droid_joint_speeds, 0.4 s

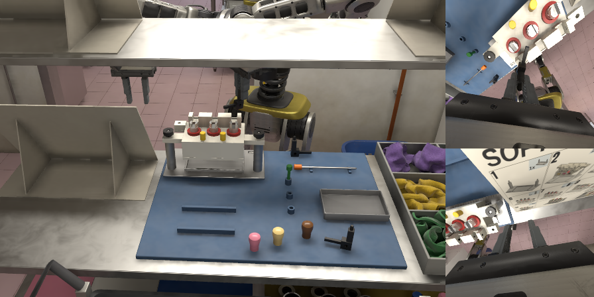R joints 119 37 -109 83 -67 92 23, 493 -205 1111, 0 0 -100, 34 -94 0, 36. L joints 136 20 -117 104 -44 75 36, 360 46 1112, -8 -3 -100, -51 -86 6, 13. Torso joints 430. Base. Camera 1380 448 1637, -77 -35 -54, -40 91 -2

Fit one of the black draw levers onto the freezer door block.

[0.00, 0.00, 0.00, 0.00, 0.00, 0.00, 0.00, 0.67, 0.01, -0.22, -0.07, -0.21, 0.17, -0.03, 0.57, 1.00, 0.000, 0.000, 0.000, 0.000]
